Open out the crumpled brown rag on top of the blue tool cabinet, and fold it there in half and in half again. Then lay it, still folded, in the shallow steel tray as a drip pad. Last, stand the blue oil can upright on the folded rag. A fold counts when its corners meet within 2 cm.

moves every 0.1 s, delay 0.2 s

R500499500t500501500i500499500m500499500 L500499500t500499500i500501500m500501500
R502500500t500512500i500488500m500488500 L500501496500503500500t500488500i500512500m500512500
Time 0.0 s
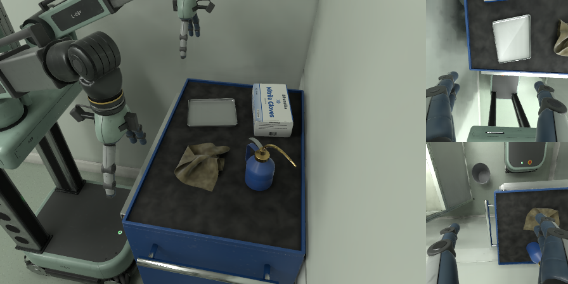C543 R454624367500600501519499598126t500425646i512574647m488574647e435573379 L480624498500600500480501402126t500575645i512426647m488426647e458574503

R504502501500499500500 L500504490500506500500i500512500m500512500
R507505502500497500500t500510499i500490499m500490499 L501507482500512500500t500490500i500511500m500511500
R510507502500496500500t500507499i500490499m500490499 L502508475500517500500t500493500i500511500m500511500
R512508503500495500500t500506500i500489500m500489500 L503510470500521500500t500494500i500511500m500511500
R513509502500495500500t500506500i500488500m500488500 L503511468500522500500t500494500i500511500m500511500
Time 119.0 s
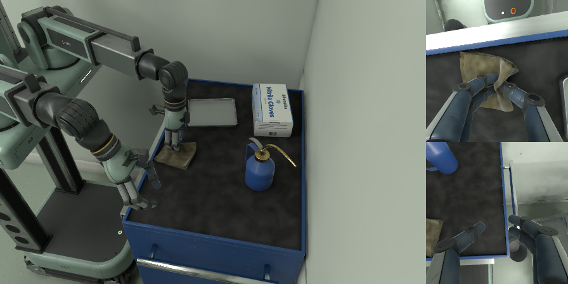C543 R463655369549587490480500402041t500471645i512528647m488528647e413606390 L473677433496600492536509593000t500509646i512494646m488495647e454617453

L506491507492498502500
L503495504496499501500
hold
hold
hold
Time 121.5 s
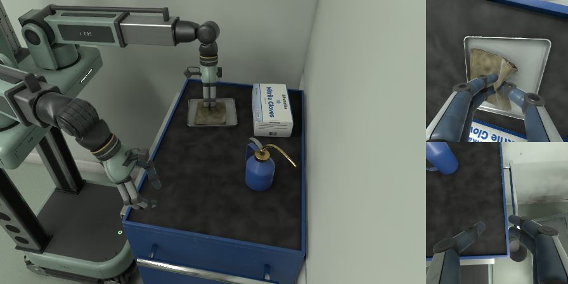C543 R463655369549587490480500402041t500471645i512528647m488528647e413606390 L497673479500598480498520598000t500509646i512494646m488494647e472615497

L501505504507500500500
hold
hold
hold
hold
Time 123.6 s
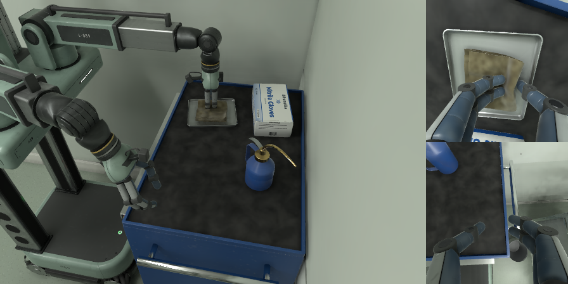C543 R463655369549587490480500402041t500471645i512528647m488528647e413606390 L498677481500600494497506600019t500542645i512505641m488507641e474617492

R518499510498501493500t500467500i500531500m500531500 L500483503
R527498516497502489500t500470500i500532500m500531500 L499475505
R535499523497503486500t500483500i500521499m500521499 L498469513500499500500
R540501531496504483500t500491500 L496467526500497501500
R543505538495505481500t500495499 L494466540500495501500
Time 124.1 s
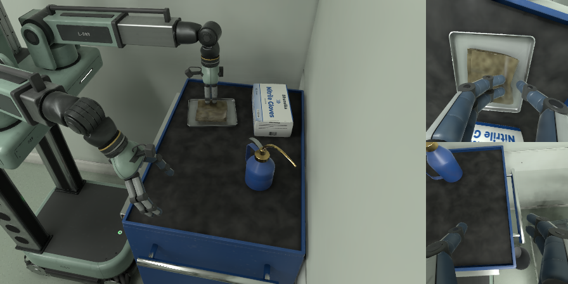C543 R470654372556582487479499402113t500434646i512564648m488564648e415607393 L498671482500600494497506600019t500542645i512505641m488507641e474613492

R545506543494506479500 L493467551500493500500
R544508545494506479500 L491469556500492500500
R542508545494505479500t500501500 L489470557500492500500
R537510544494505480500t500501500 L486474559501491501500
R531513542494504481500 L481479562502490501500
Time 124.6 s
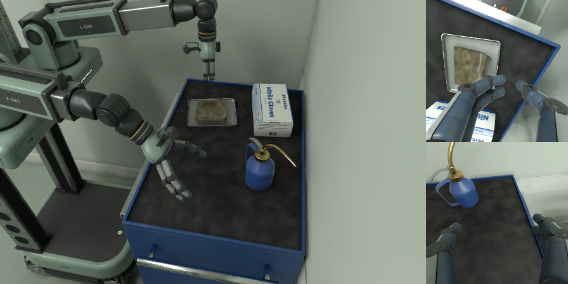C543 R488657387574563476471499404125t500428645i512569647m488570647e419617409 L496658500501600494489506599019t500542645i512505641m488507641e471602505

R526516540495504483500 L478483564503490501500
R522517537495503485500 L476486563504490501500
R519517535496503486500 L477488559504491501500
R517514530496502488500 L480490551503492501500
R514510525497502490500 L485492540502493501500
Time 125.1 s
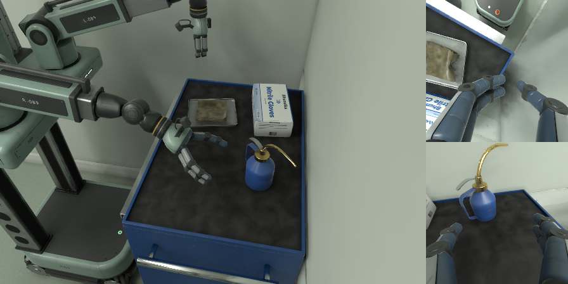C543 R501662403585541467464499407124t500429645i512569647m488570647e424632427 L488650526500600497475503597019t500542645i512505641m488507641e463595525

R509505515 L491494525
R504502507
hold
hold
hold
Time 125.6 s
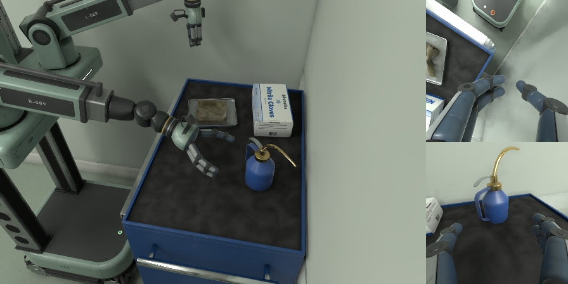C543 R505665411588531464462500408124t500429645i512569647m488570647e427641435 L483647539500600499468501595019t500542645i512505641m488507641e458593537

hold
hold
hold
L500499499
hold
R500499499
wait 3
R506501497
R514503494
R524506491
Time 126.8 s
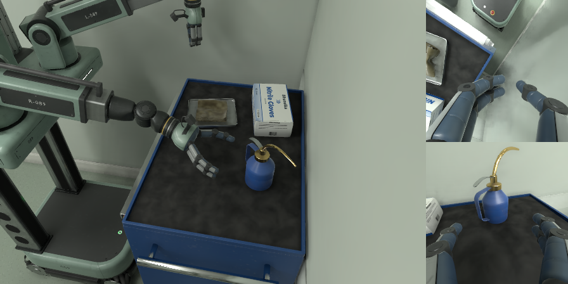C543 R505665411588531464462500408124t500429645i512569647m488570647e427641435 L483647539500600499468501595019t500542645i512505641m488507641e459593537

R531508489
R535510487
R536510486
R532507486
R528504488
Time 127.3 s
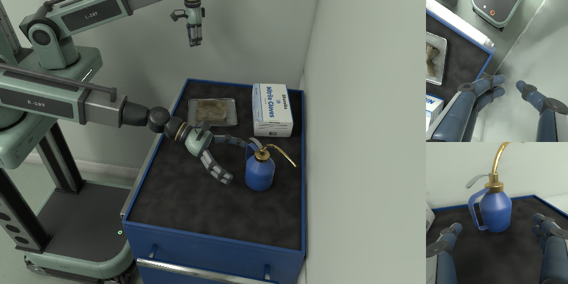C543 R516669407588531463462500408124t500429645i512569647m488570647e437643432 L483647539500600499468501595019t500542645i512505641m488507641e459593537

R525501490
R523500491
R519500492
R514499493
R508499496
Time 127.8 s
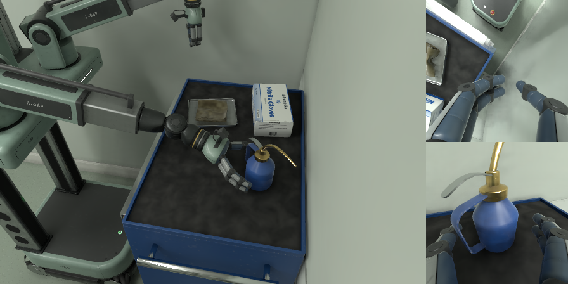C543 R528670402588531464462500408124t500429645i512569647m488570647e451646428 L483647539500600499468501595019t500542645i512505641m488507641e459593537

R504499498
hold
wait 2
Rt500505500i500495500m500495500
hold
Rt500504500i500495500m500495500
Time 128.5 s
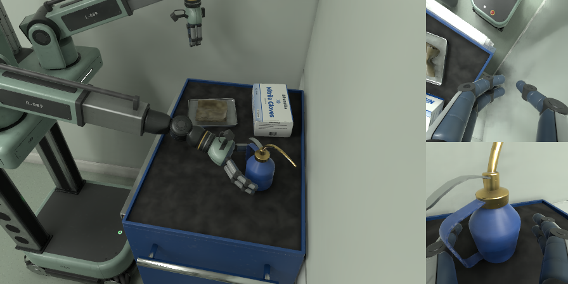C543 R531670401588531464462500408123t500429645i512569647m488570647e453646427 L483647539500600499468501595019t500542645i512505641m488507641e459593537

Rt500503500i500496500m500496500
Ri500495500m500496500
Rt500503500i500496500m500496500
Rt500503500i500495500m500496500
Rt500503500i500495500m500496500
Rt500503500i500495500m500496500
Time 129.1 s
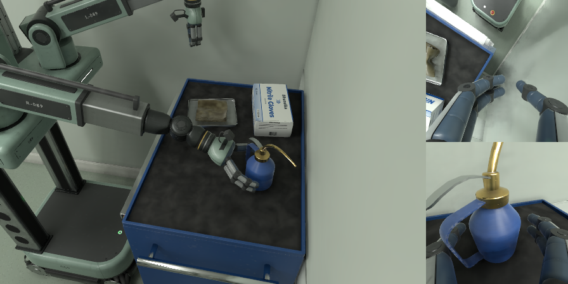C543 R531670401588531464462500408107t500436646i512560647m488561647e453646427 L483647539500600499468501595019t500542645i512505641m488507641e459593537

Rt500503500i500495500m500495500
Rt500503500i500495500m500495500
Rt500503500i500495500m500495500
Rt500499500i500495500m500495500
Rt500498500i500495500m500495500
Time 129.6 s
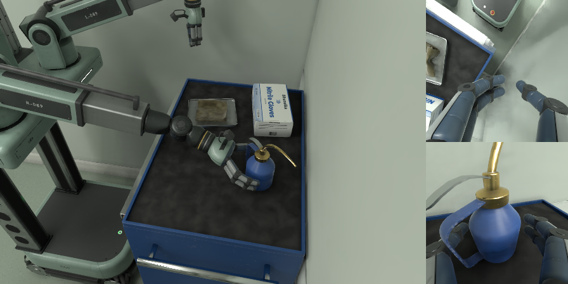C543 R531670401588531464462500408095t500441646i512553647m488554647e453646427 L483647539500600499468501595019t500542645i512505641m488507641e459593537

Ri500495500m500495500
Ri500495500m500495500
Ri500495500m500495500
Ri500495500m500495500
Ri500495500m500495500
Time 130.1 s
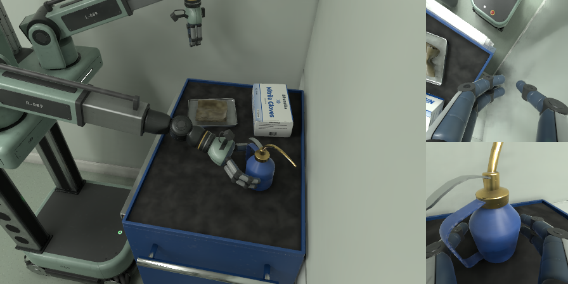C543 R531670401588531464462500408089t500440646i512546647m488547647e453646427 L483647539500600499468501595019t500542645i512505641m488507641e459593537

Ri500495500m500495500
Ri500499500m500495500
Ri500501500m500495500
Rt500511500i500497500m500497500
Rt500521500i500490499m500491499
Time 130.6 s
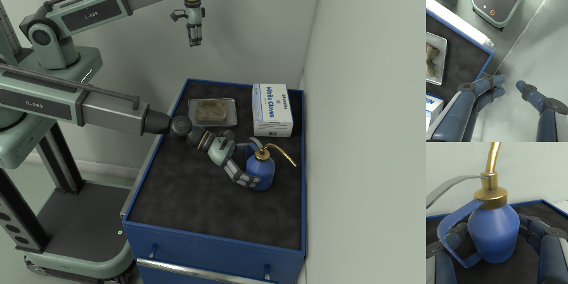C543 R531670401588531464462500408084t500440646i512540647m488541647e453646427 L483647539500600499468501595019t500542645i512505641m488507641e459593537

Rt500528498i500483497m500484497
Rt500523498i500481497m500479496
Rt500523497i500478496m500476495
Rt500524497i500478496m500476495
hold
R500495500
R500487501
R500477501
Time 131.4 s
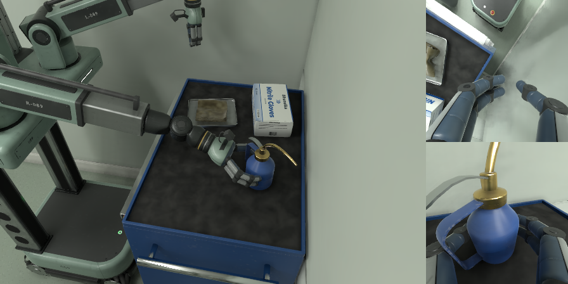C543 R531670401588531463462500408070t500451645i512537646m488538646e453646427 L483647539500600499468501595019t500542645i512505641m488507641e459593537

R499467501
R497463504500498500500
R493465509500495500500
R487474518500490500500
R481485528500485500500
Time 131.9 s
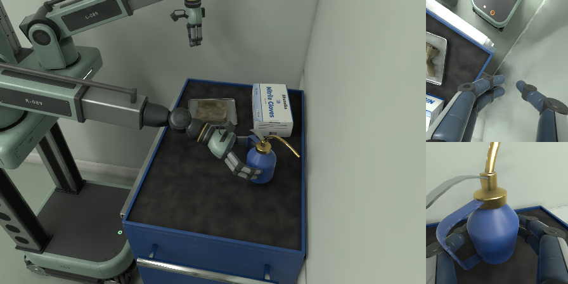C543 R531662401588531464462500407070t500451645i512537646m488538646e452639427 L483647539499600499468501595019t500542645i512505641m488507641e459593537

R478492535500482499500
R479496537500481499500
R480497536500482499500
R481498537500481500500
R480498539500480500500
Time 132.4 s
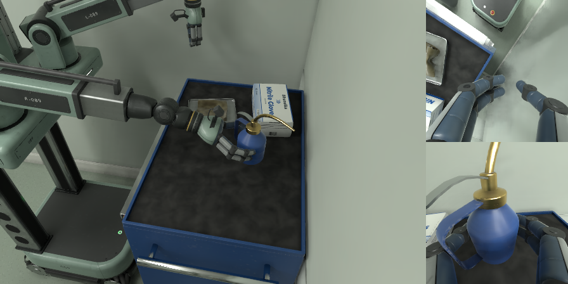C543 R523656414594531484483500401070t500451645i512537646m488538646e440633428 L483647539499600499468501595019t500542645i512505641m488507641e459593537

R480498542500479500500
R481497544500478499500
R481496546500478499500
R481496547500478499500
R482497548500478500500
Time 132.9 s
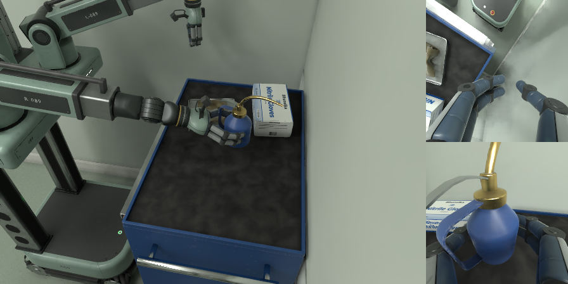C543 R516656429595532508508499400070t500451645i512537646m488538646e434633429 L483647539500600499468501595019t500542645i512505641m488507641e459593537

R483497548501478500500
R484498548501478500500
R484498547501478500500
R484498546500478500500
R484498545500478500500
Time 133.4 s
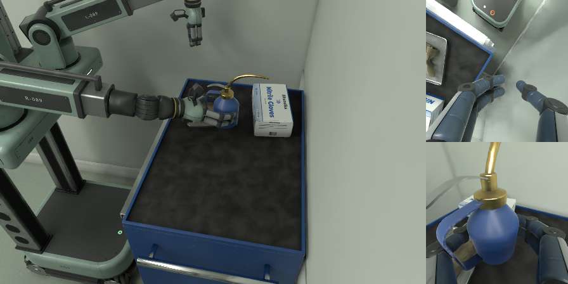C543 R509655450588531536538500408070t500451645i512537646m488538646e431632431 L483647539500600499468501595019t500542645i512505641m488507641e459593537

R484499544500478500500
R483501542500478500500
R485506537500481500500
R487511530500485500500
R491515519501490500500
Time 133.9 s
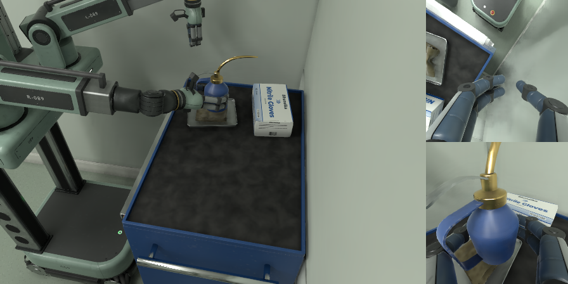C543 R503655470572531561565499424070t500451645i512537646m488538646e433633434 L483647539500600499468501595019t500542645i512505641m488507641e459593537

R495515509
R498511502
hold
hold
hold
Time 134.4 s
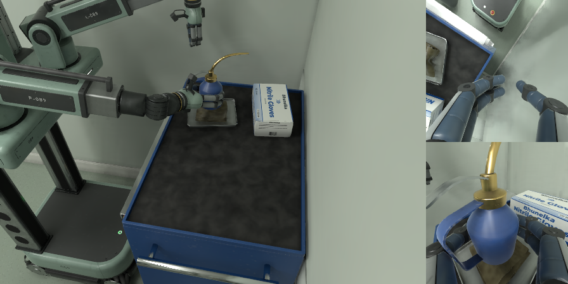C543 R499660478563531571575500434070t500451645i512537646m488538646e435637436 L483647539500600499468501595019t500542645i512505641m488507641e459593537

hold
R500502498
R501505497
R502508496
R502510496
R501511497
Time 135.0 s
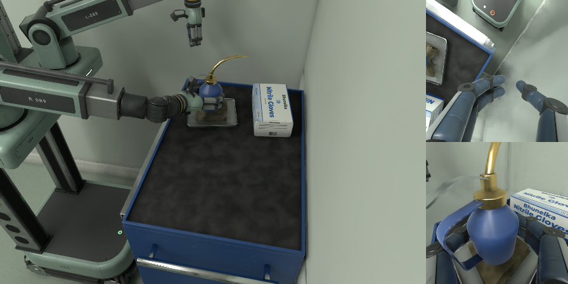C543 R499662478563531571575500434070t500451645i512537646m488538646e436639436 L483647539500600499468501595019t500542645i512505641m488507641e459593537

R501511498
R500510499
R499507500
hold
R499501500
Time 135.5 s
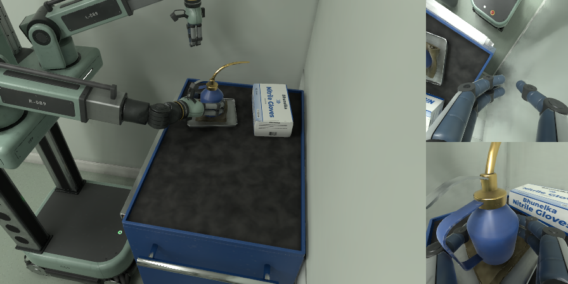C543 R500668477563531571575500434070t500451645i512537646m488538646e436643435 L483647539500600499468501595019t500542645i512505641m488507641e459593537

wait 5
Rt500513500i500489499m500488499
R500499500t500499500i500499500m500499500
Rt500498500i500502500m500502500
Rt500496500i500504500m500504500
Rt500491500i500515500m500514500
Rt500479499i500528499m500526499
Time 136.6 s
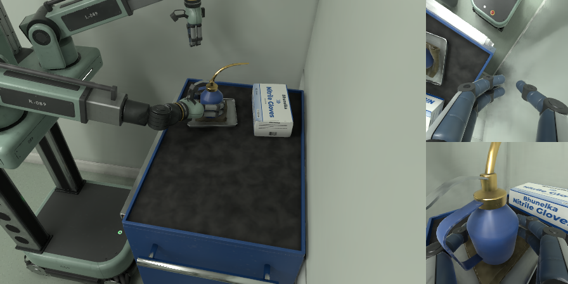C543 R500668477563531571575500434075t500448645i512539647m488540647e436644435 L483647539500600499468501595019t500542645i512505641m488507641e459593537

Rt500476498i500529499m500528499
Rt500487500i500519499m500519499
Rt500497501m500509500
Rt500500501
Rt500498500
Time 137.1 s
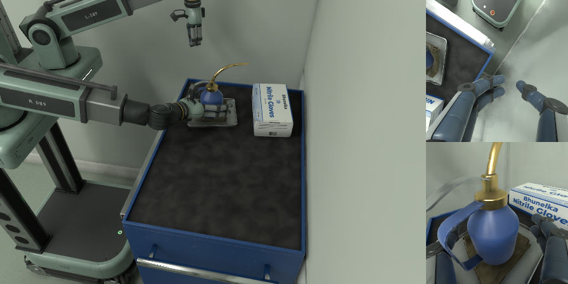C543 R500668477563531571575500434126t500424644i512570646m488570646e436644435 L483647539500600499468501595019t500542645i512505641m488507641e459593537

Rt500499499
Rt500501500
Rt500502500
Rt500501501
Rt500501501
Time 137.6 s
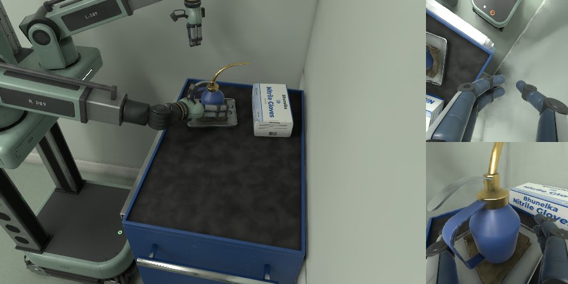C543 R500668477563531571575500434126t500424645i512572646m488572647e436644435 L483647539500600499468501595019t500542645i512505641m488507641e459593537

R498499498
R494499493
R489498487
R484498482
R481497478t500501500
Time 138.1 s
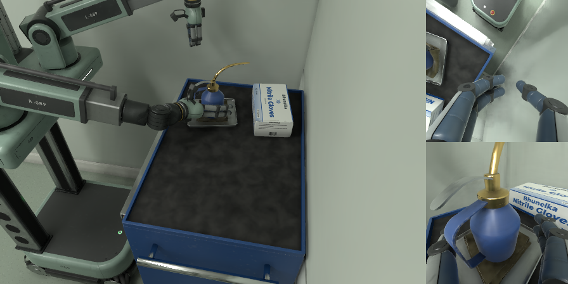C543 R499668476563531571575500434126t500425646i512572646m488572647e436643435 L483647539500600499468501595019t500542645i512505641m488507641e459593537

R478495475t500502500
R475492471
R472490468499500500500
R476484466498500501500
R483474468497500502500
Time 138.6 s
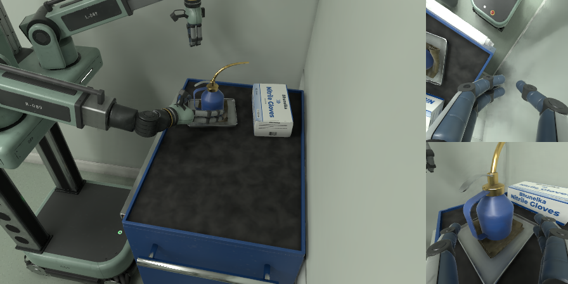C543 R491667467563531571575500434126t500427646i512572646m488572647e428642428 L483647539500600499468501595019t500542645i512505641m488507641e459593537

R492464470496500504500
R498457473495500505500
R501457476495500505500
R502463480496500504500
R501474486
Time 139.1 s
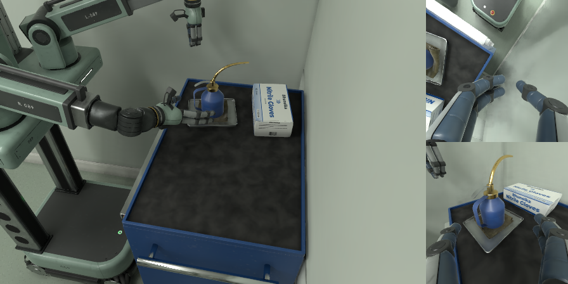C543 R485656454562536570575499434126t500427646i512572646m488572647e422631419 L483647539500600499468501595019t500542645i512505641m488507641e459593537

R501485492
hold
hold
hold
hold
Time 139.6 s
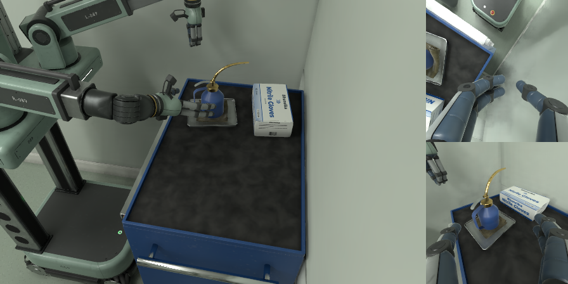C543 R485646448561541568575500434126t500427646i512572646m488572647e424621415 L483647539500600499468501595019t500542645i512505641m488507641e459593537

hold
R500500500
hold
R500500501
hold
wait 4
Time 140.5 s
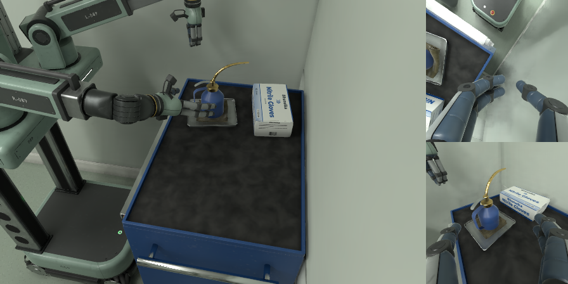C543 R485646449561540568575500434126t500427646i512572646m488572647e424621415 L483647539500600499468501595019t500542645i512505641m488507641e459593537

hold
hold
hold
hold
hold
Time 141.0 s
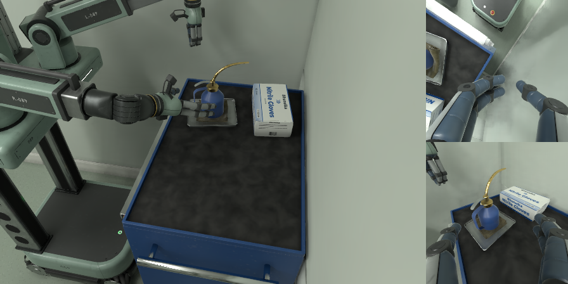C543 R485646449561540568575500434126t500427646i512572646m488572647e424621415 L483647539500600499468501595019t500542645i512505641m488507641e459593537

hold
hold
hold
hold
hold
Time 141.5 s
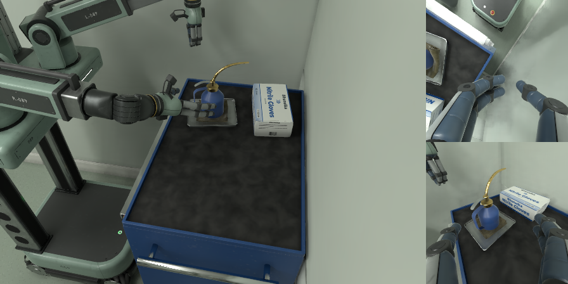C543 R485646449561540568575500434126t500427646i512572646m488572647e424621415 L483647539500600499468501595019t500542645i512505641m488507641e459593537

done
